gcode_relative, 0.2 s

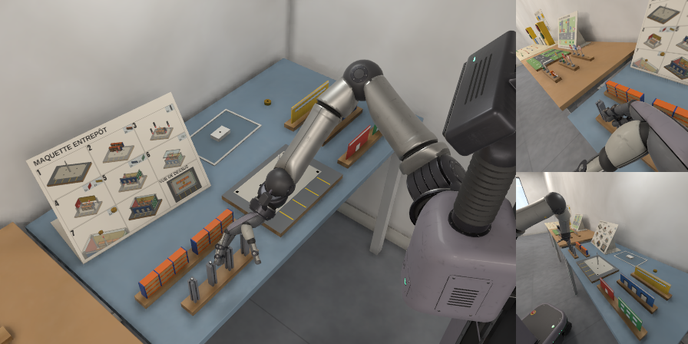R 473 -57 884, -11 85 -52, 95 -7 -31, 81, tips 13 -10 103, 18 89 104, 3 90 105, -11 90 102. Base. Camera 310 604 1809, 12 -71 -69, -99 -16 -1

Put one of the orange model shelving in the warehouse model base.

G91 G1 X7.1 Y-22.0 Z-2.4 A-9.1 B-0.3 C-0.7 S80.6
